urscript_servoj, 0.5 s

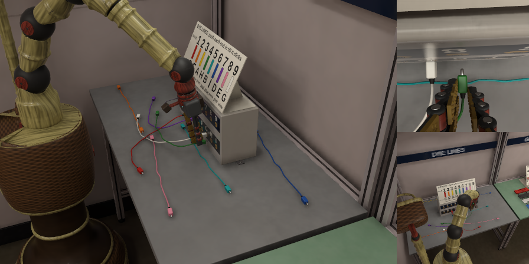R joints 42 21 23 88 10 42 -49, 533 -401 925, 17 1 -98, -1 -100 -1, 13. Torso joints 169. Base. Camera 76 -1594 1737, 31 80 -52, 93 -38 -3
servoj([0.7277, 0.3666, 0.3940, 1.5298, 0.1827, 0.7281, -0.8474])
rq_move(231)
set_torso([0.169])
set_base([0.000, 0.000, 0.0000])

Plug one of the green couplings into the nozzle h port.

servoj([0.7227, 0.3767, 0.3950, 1.5173, 0.2112, 0.7158, -0.8633])
rq_move(255)
set_base([0.000, 0.000, 0.0002])
